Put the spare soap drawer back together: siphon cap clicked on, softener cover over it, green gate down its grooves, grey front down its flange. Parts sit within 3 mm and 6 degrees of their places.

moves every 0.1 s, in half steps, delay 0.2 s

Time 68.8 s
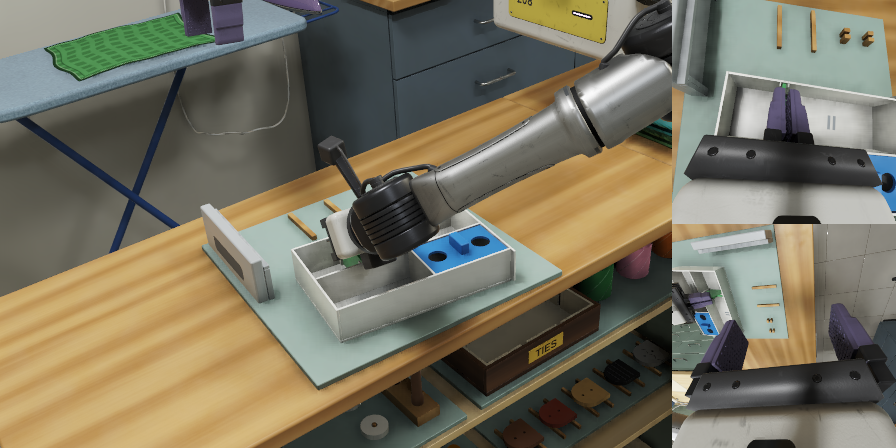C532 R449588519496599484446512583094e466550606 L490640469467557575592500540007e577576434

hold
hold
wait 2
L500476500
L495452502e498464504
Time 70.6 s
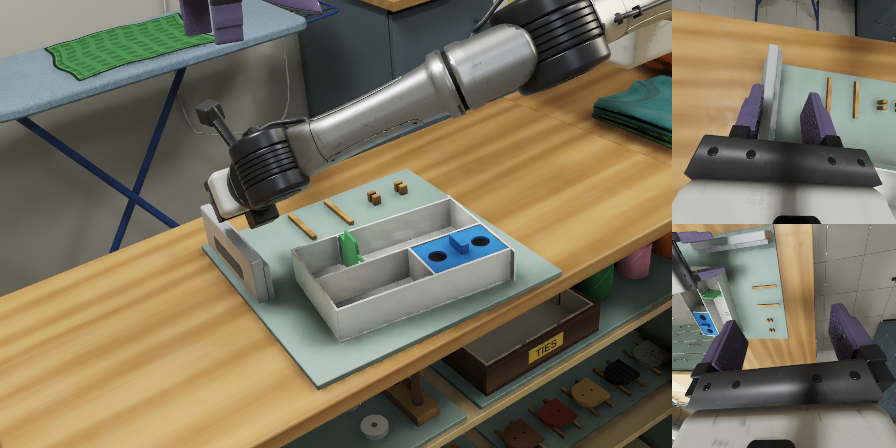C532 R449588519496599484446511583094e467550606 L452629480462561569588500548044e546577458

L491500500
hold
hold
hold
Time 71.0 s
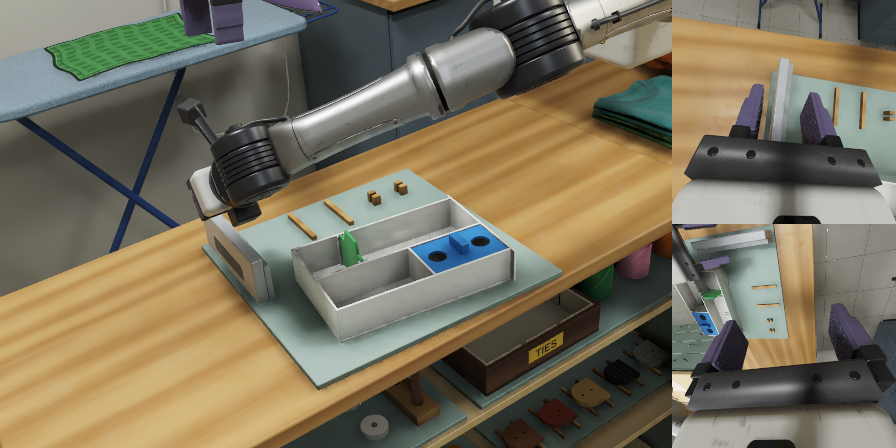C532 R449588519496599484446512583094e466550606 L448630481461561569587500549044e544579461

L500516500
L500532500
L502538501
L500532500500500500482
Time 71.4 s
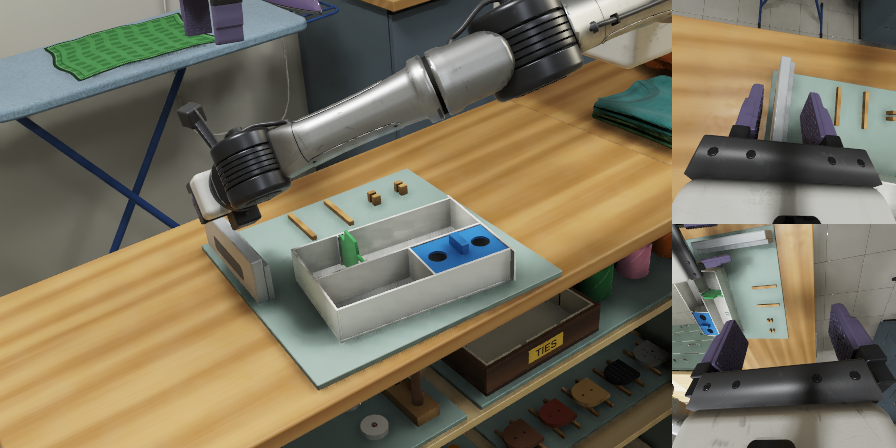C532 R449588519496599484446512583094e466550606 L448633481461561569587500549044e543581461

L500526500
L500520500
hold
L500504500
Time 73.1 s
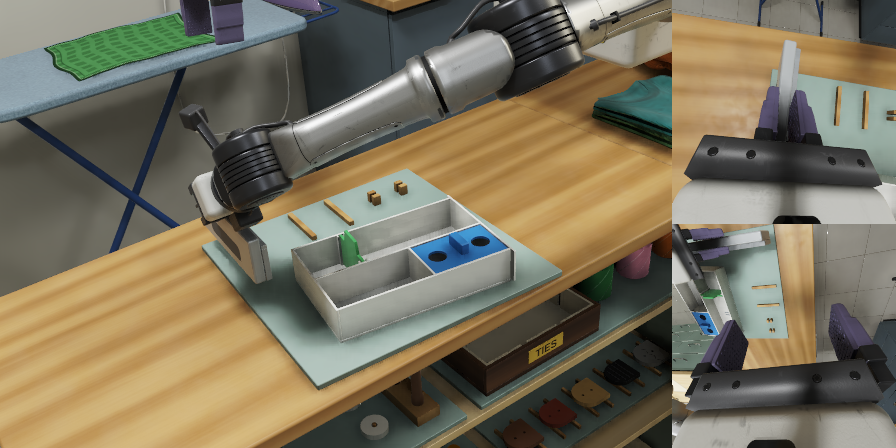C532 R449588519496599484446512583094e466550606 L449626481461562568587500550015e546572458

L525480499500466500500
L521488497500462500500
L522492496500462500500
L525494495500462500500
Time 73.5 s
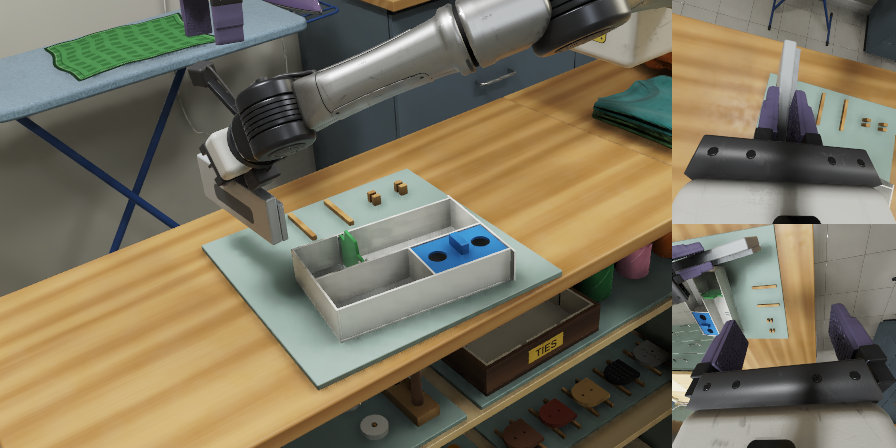C532 R449588519496599484446512583094e466550606 L454617480449562560576500565015e556560451

L530496495500462500500
L533500497500462500500
L534500495500462500500
L534500495500462500500
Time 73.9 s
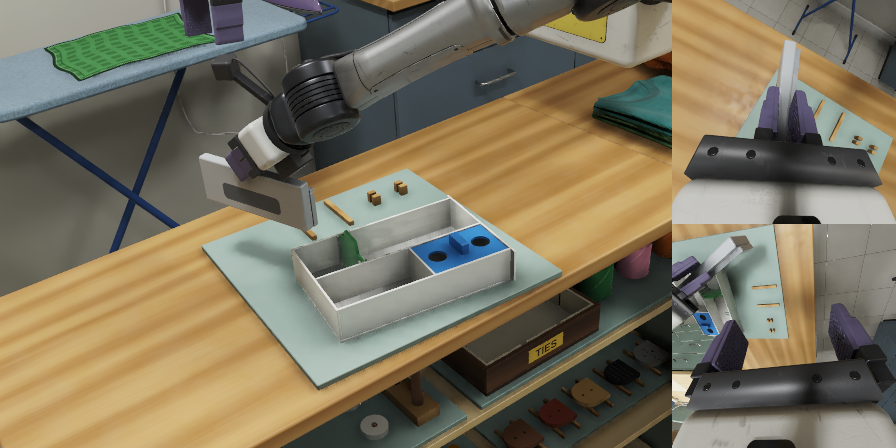C532 R449588519496599484446512583094e466550606 L460616479434562543555500583015e563550449

L534498495501460498500
L536500496501460498500
L536500496500462500500e506452528
L536500496500462500500e509466518
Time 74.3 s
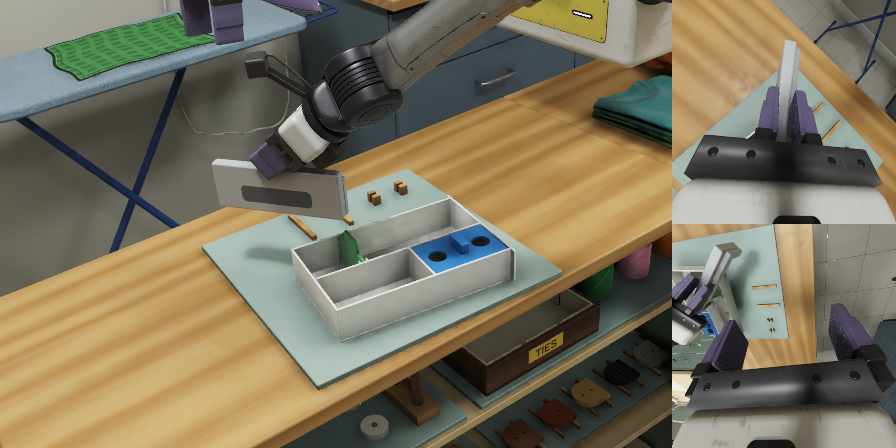C532 R449588519496599484446512583094e466550606 L467616478425562523529500596015e566538453

L537500494498462499500e509474513
L537500494498462499500e506478510
L537500494500460500500e504490504
L536498496500460500500e509502491
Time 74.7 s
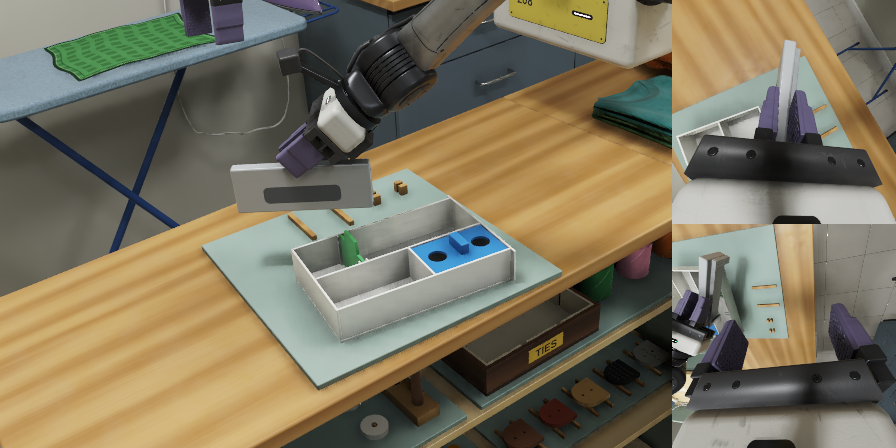C532 R449588519496599484446512583094e467550606 L475617477421562501502500600015e568532456

L538500495500462500500e512514481
L538500495500462500500e510522476
L538502495500462500500e508530475
L540500496500460500500e505538473
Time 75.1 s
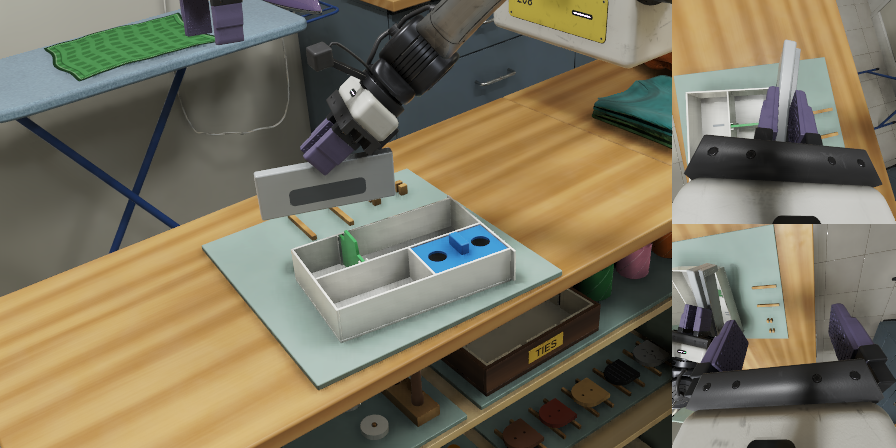C532 R449588519496599484446512583094e467550606 L483616476424561479474500596015e570534453

L540500496500460500500e502542474
L538500495500462500500e499544475
L538502495500462500500e496548478
L541500494500460500500e493534487
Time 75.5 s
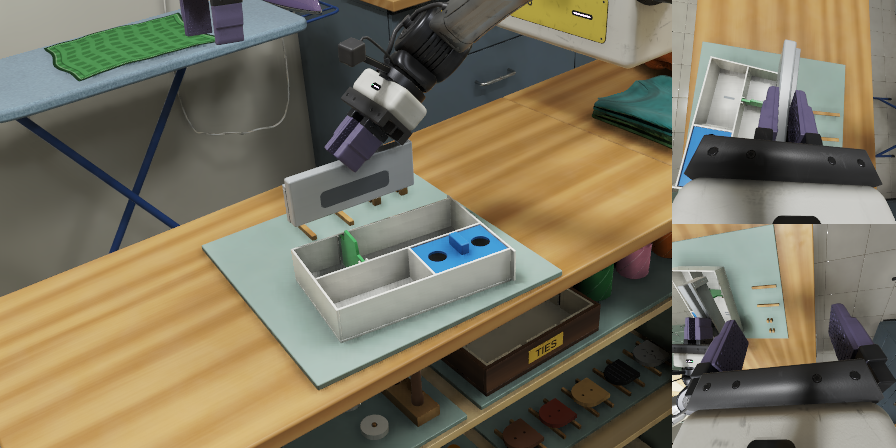C532 R449588519496599484446512583094e467550606 L492616475433562459447500585015e571543447

L542500497500460500500
L542500497500462500500
L539498498500462500500
L540500496498460499500
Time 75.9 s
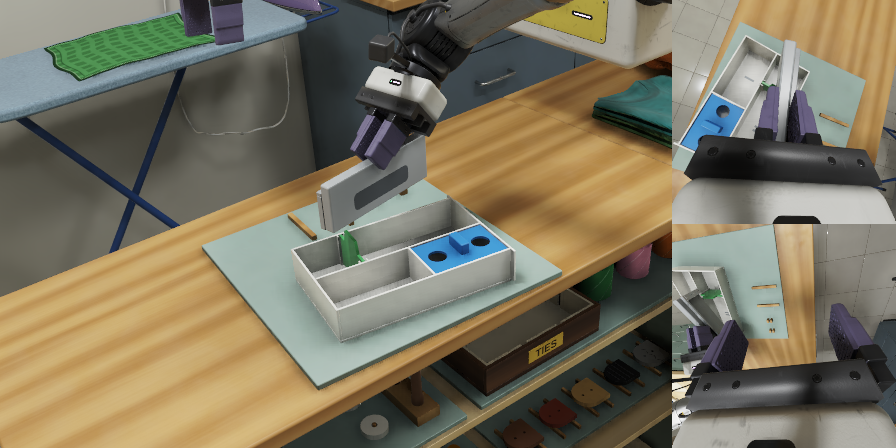C532 R449588519496599484446512583094e467550606 L500617474447562442426500567015e569547446

L542500497498460499500
L543500499500460500500
L543500499500460500500e483490516
L543500499500460500500e485488517
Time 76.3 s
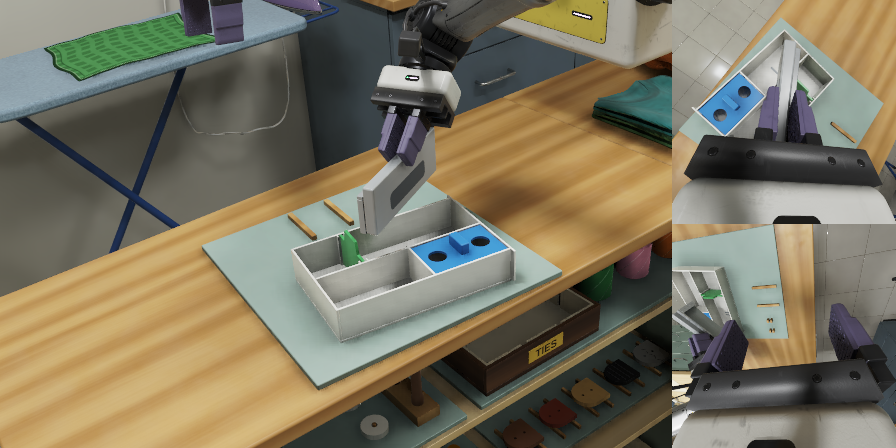C532 R449588519496599484446511583094e467550606 L509616473466562429410500544015e566547448

L541500498500462500500
L543500499500462500500
L540500500500460500500e490484515
L536502500500460500500e486478522
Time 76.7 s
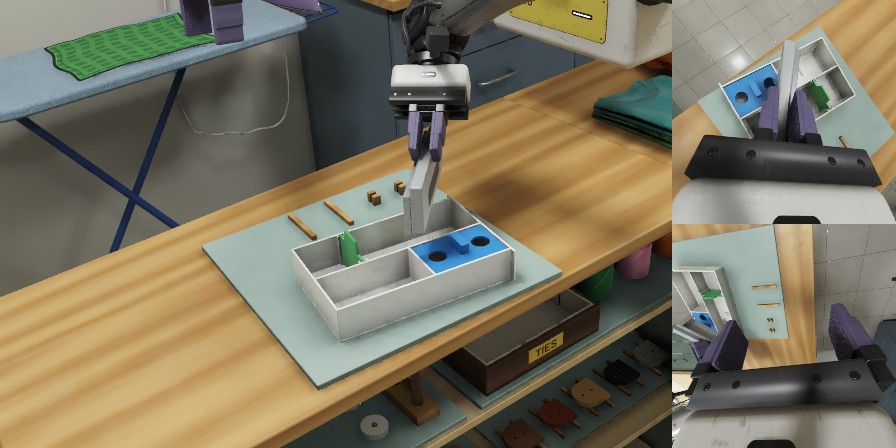C532 R449588519496599484446511583094e467550606 L518616473487562422401500517015e563547450

L531502500500460500500e487482521
L531502500500460500500e489480521
L529502501500462500500e491486518
L526504502500462500500e496498504
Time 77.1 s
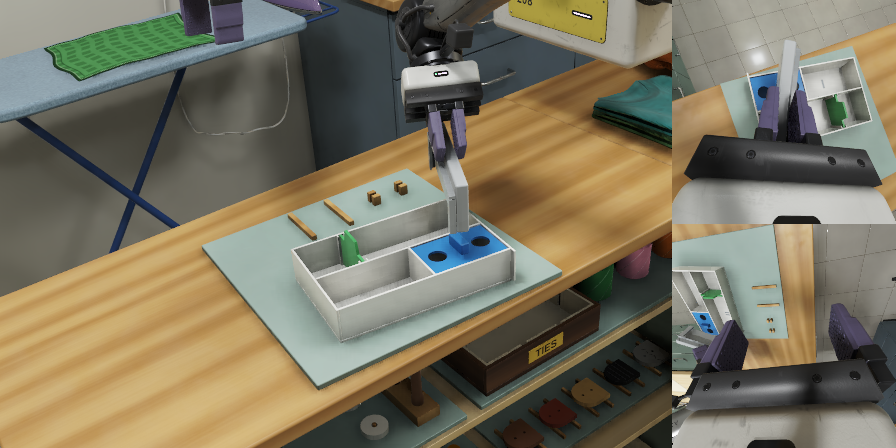C532 R449588519496599484446511583094e467550606 L526617473510562422401500488015e561542455

L528508503500468500500
L533512501500476500500
L533522501500486500500
L530532499
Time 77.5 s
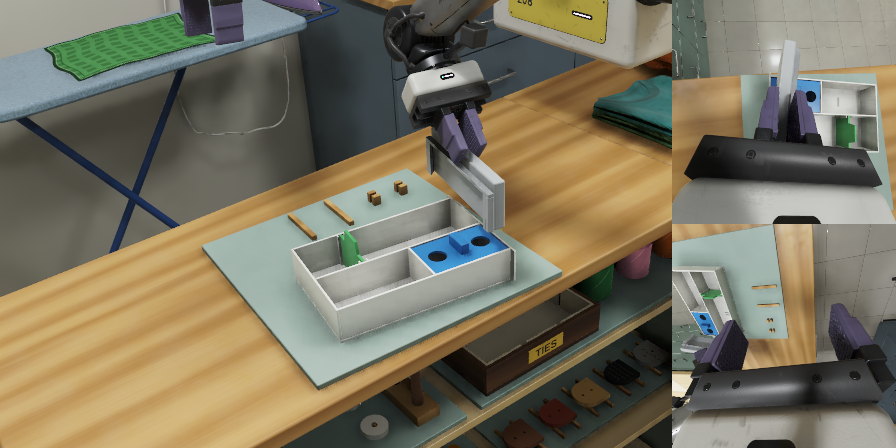C532 R449588519496599484446512583094e467550606 L532618474528562426407500464015e560543455

L518532500
L506522501
hold
hold
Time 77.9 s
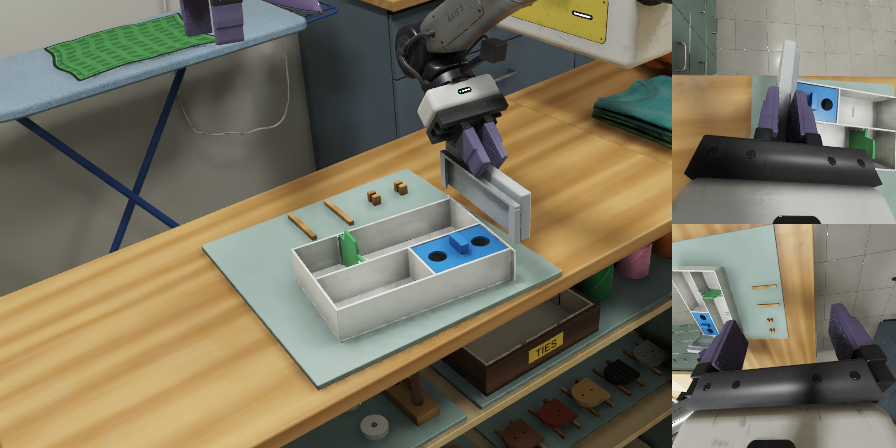C532 R449588519496599484446512583094e467550606 L537624474531562428408500460015e560547453

hold
L500502500
L497508501503500499500
L497512501
L500512500
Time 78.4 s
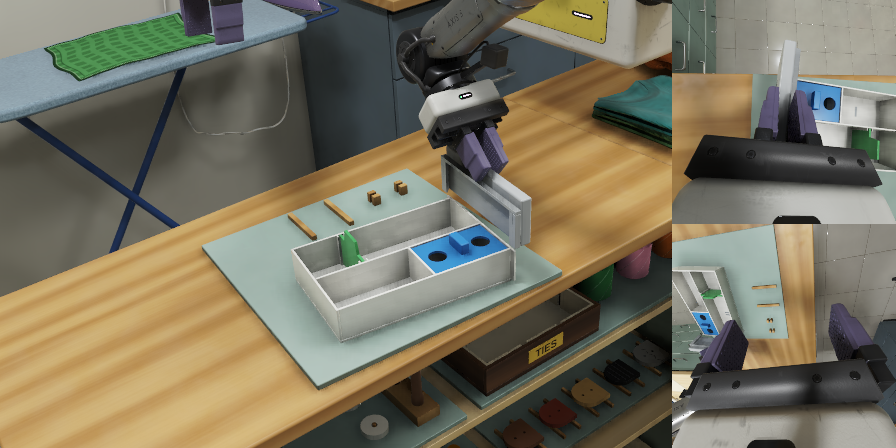C532 R449588519496599484446512583094e467550606 L537625474531562428408500460015e559548453

L500510500
L500512500
L500512500502500501500
L500512500
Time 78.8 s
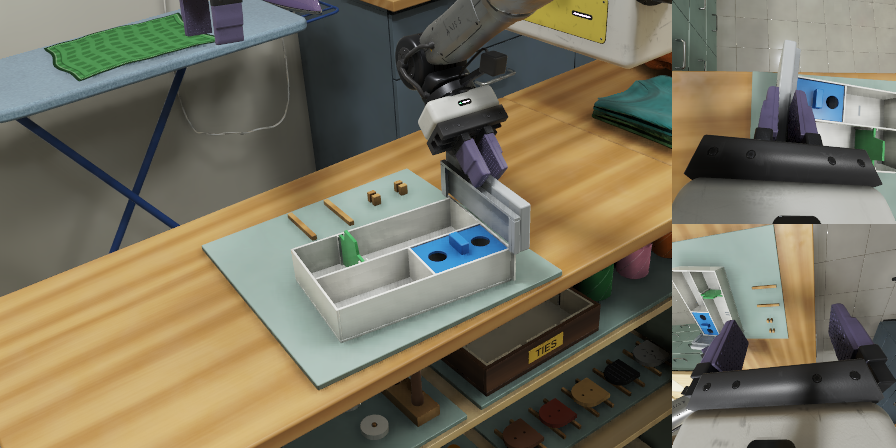C532 R449588519496599484446512583094e467550606 L536627474532562428408500460015e558550453

L500510500
L499510502
L499510502
L499512502
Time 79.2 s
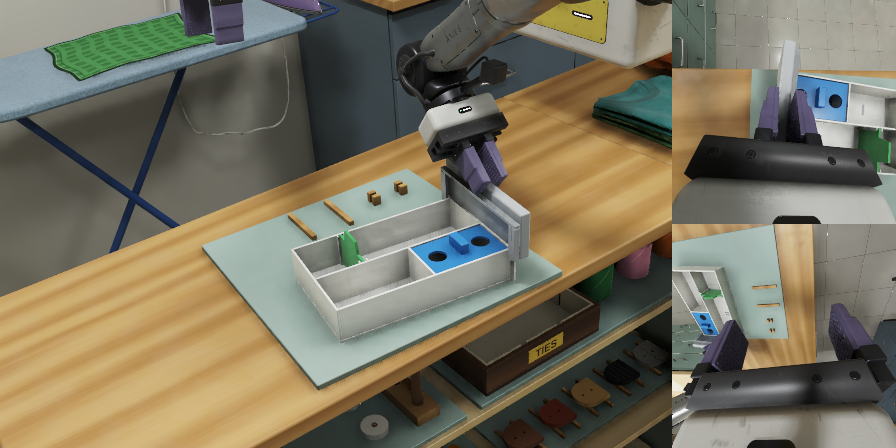C532 R449588519496599484446512583094e467550606 L536630474531563429408500460015e558551453

L500512500
L500512500
L500510500
L499510502
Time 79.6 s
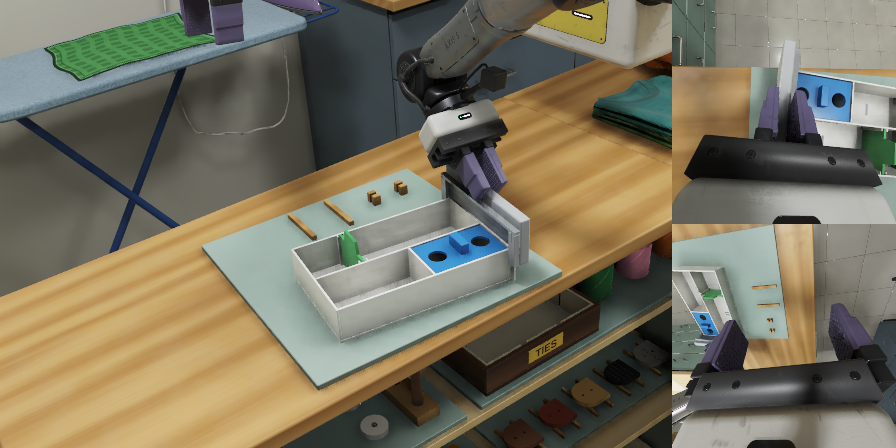C532 R449588519496599484446512583094e467550606 L536632474532563429408501460015e557553453

L499512502
L499512502
L499512502
L500512500
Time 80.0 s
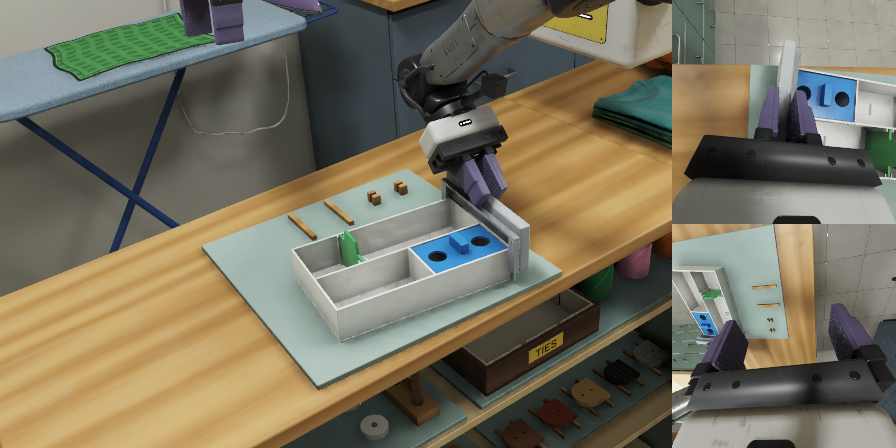C532 R449588519496599484446512583094e467550606 L536635474532563429408500460015e556555453

L500512500
L499510502
L499510502
L499512502
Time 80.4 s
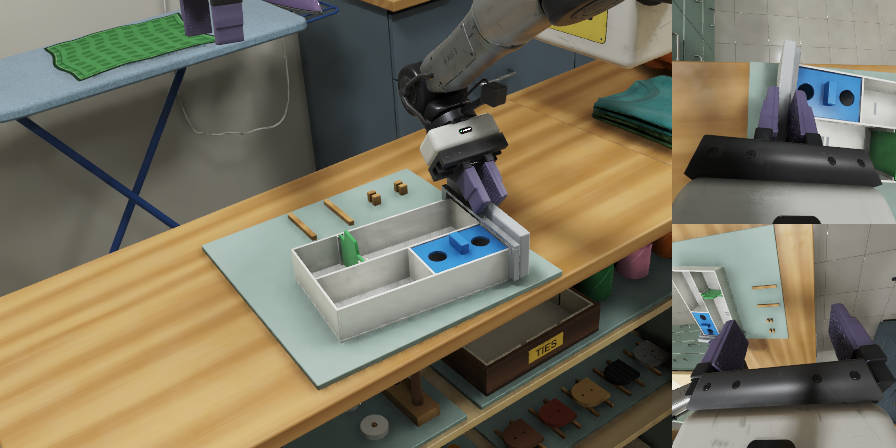C532 R449588519496599484446512583094e467550606 L536637474532563429408500460015e555557453

L500510500
hold
L500500500500500500500
hold
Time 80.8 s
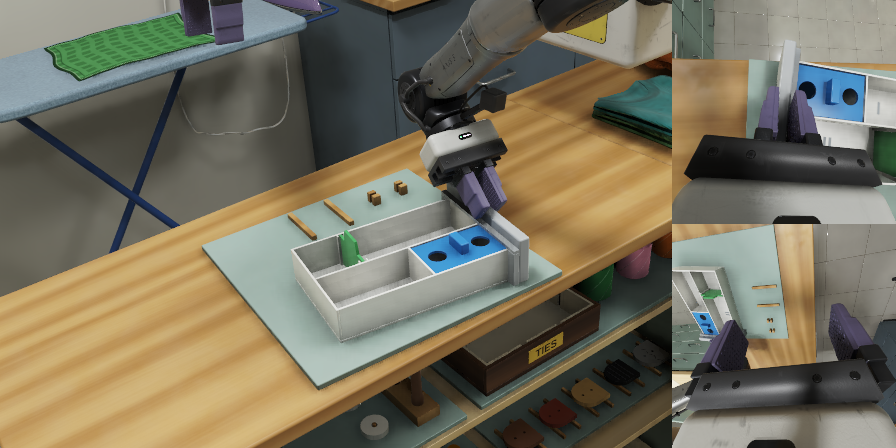C532 R449588519496599484446512583094e467550606 L536639474531562428408500460015e554558453

hold
hold
hold
hold
L500500500500500500517
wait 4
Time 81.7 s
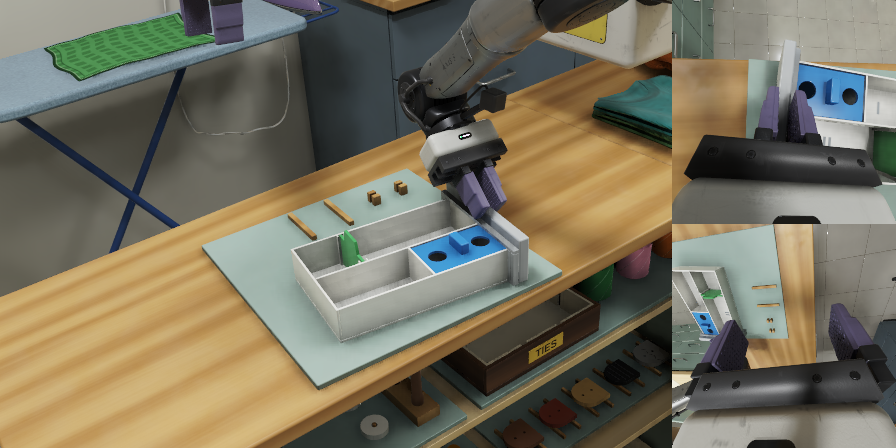C532 R449588519496599484446512583094e467550606 L536639474531562428408500460021e554558453

hold
L500494500
L500472500
L498446504
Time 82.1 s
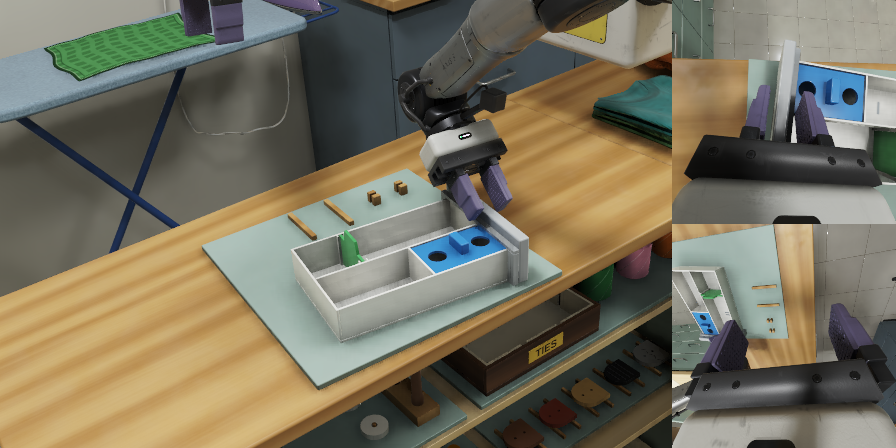C532 R449588519496599484446512583094e467550606 L536638474531562428408500460032e555557453

L494422512
L489410526501500498528e513434518
L484414537e502420541
L481430542500500500500e493432550
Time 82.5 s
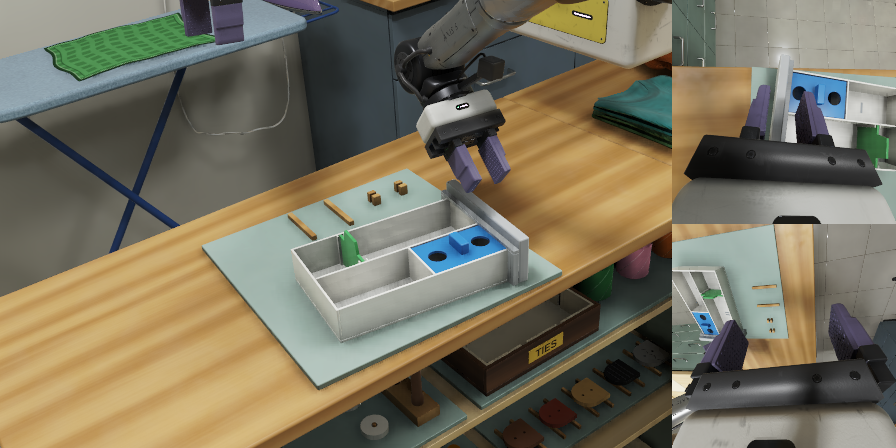C532 R449588519496599484446512583094e467550606 L535624477531562429408500460032e558547455

L483448538e494454539
L488464528e495476522
L494482512e496488512
hold
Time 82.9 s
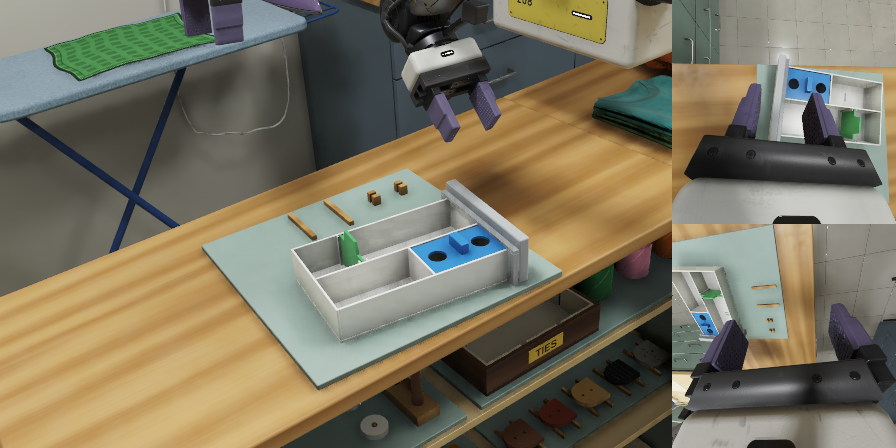C532 R449588519496599484446511583094e467550606 L532612484531563429408500460058e557537463

L500500500
hold
hold
hold
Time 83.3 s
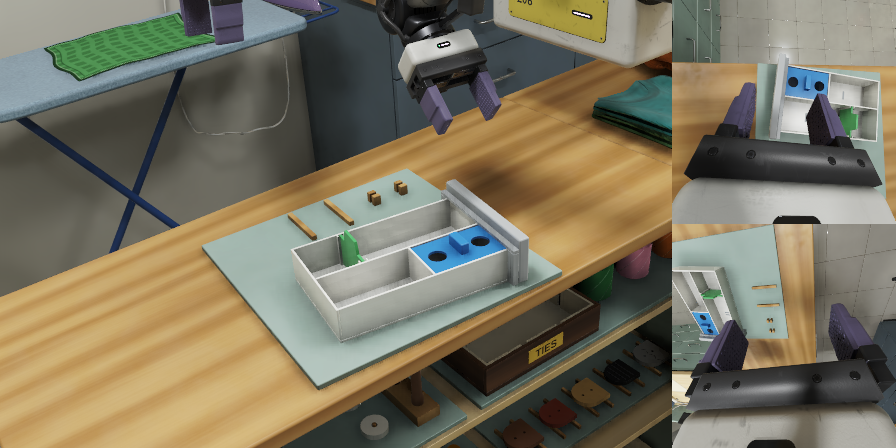C532 R449588519496599484446512583094e467550606 L532611485531563429408500460060e557536463

hold
hold
hold
hold
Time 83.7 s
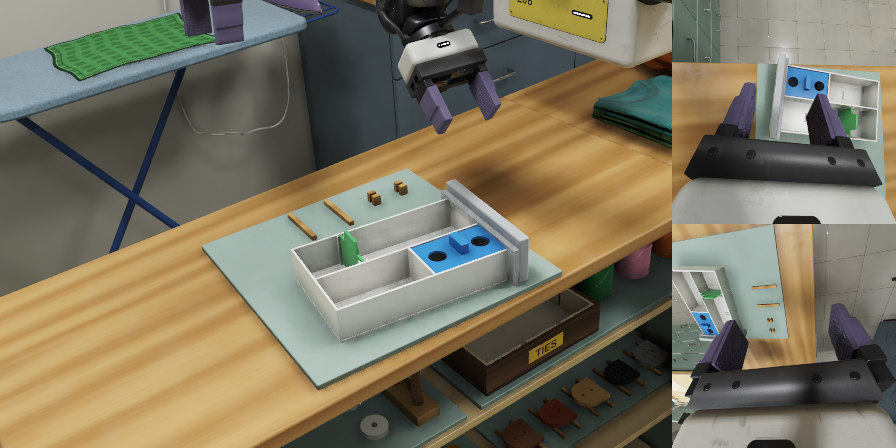C532 R449588519496599484446512583094e467550606 L532611485531562429408500460060e557536463

hold
hold
hold
hold
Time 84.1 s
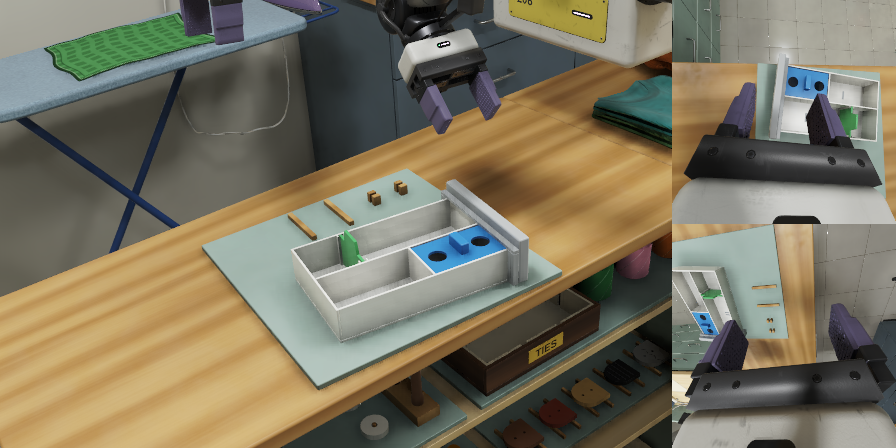C532 R449588519496599484446512583094e467550606 L532611485531562429408500460060e557536463

done
